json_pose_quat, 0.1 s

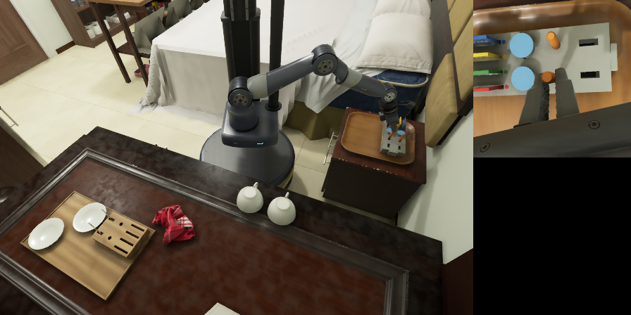R 60 736 117, 6 46 -89, 99 -13 0, 10. Base. Camera 1013 107 996, -65 -11 -75, -8 99 -8
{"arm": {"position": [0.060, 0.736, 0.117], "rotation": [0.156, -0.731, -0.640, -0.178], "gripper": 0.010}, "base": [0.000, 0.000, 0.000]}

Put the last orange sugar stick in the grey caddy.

{"arm": {"position": [0.060, 0.737, 0.113], "gripper": 0.008}}
